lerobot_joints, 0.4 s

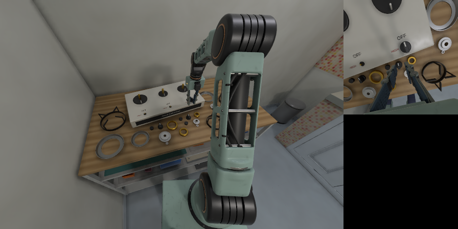R joints 4 35 3 89 -2 56 -14, 572 -21 985, 0 0 -100, 24 -97 1, 28. Torso joints 379. Camera -3 132 1513, 66 -2 -75, -3 -100 0
{"j1.pos": 4.2, "j2.pos": 34.6, "j3.pos": 2.9, "j4.pos": 89.3, "j5.pos": -2.3, "j6.pos": 56.1, "j7.pos": -14.4, "grip.pos": 21, "t1.pos": 379.5}

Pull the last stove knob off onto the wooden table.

{"j1.pos": 5.8, "j2.pos": 41.6, "j3.pos": 4.1, "j4.pos": 74.0, "j5.pos": -3.2, "j6.pos": 64.5, "j7.pos": -20.9, "grip.pos": 21, "t1.pos": 379.4}
